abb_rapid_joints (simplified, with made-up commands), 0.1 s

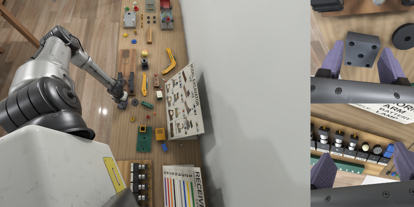R joints -57 2 0 142 0 -85 1, 60 -239 210, -2 -1 -100, 2 -100 1, 94. L joints 10 71 -82 94 38 -29 -79, 169 479 53, 0 0 -100, 74 -67 0, 58. Torso joints 615. Base. Head 61 69. Camera 187 49 938, 18 31 -93, 87 -49 0
T_ROB_R: MoveAbsJ [-57.4,1.9,-0.3,142.0,0.3,-85.5,0.9], v10, fine, tool0;
T_ROB_R: g_MoveTo 94.0;
T_ROB_L: MoveAbsJ [9.9,70.6,-81.9,93.8,37.6,-29.4,-79.1], v10, fine, tool0;
T_ROB_L: g_MoveTo 57.5;
Set_torso [614.9];
Set_base [0.0,0.0,0.0];
Set_head [60.6,68.8];

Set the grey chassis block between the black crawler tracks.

T_ROB_L: MoveAbsJ [9.1,69.8,-81.6,93.6,36.0,-29.6,-77.7], v50, fine, tool0;
T_ROB_L: g_MoveTo 74.1;
Set_base [0.1,0.0,0.0];
Set_head [60.5,68.8];
